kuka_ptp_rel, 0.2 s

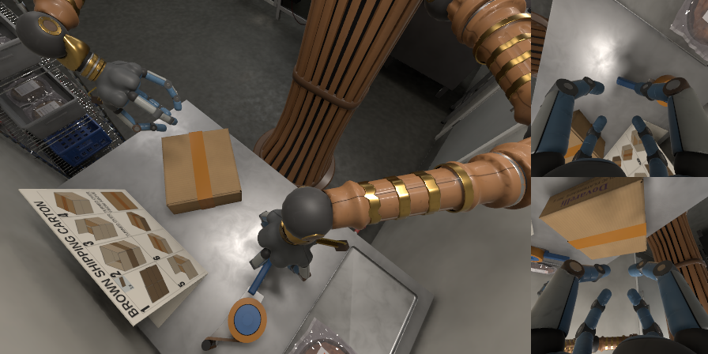R joints 54 88 -96 86 130 -84 -139, 654 -238 1146, -34 57 -75, -88 9 47, 52, tips 0 -36 179, 36 -1 179, 0 36 179, -36 0 179. L joints 40 94 -104 89 94 -75 -64, 760 226 1070, 1 0 -100, 37 93 1, 80, tips 0 50 179, 50 0 179, 0 -50 179, -50 0 179. Torso joints 454. Base. Camera 904 208 1700, -41 -18 -89, -56 82 9

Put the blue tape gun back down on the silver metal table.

R: PTP_REL {A1 -0.13, A2 -0.07, A3 -0.05, A4 -0.21, A5 -0.03, A6 -0.03, A7 -0.07}
R: GRIP(52.4)
L: PTP_REL {A1 0.78, A2 1.01, A3 0.28, A4 1.80, A5 0.61, A6 -0.17, A7 0.84}
L: GRIP(80.0)
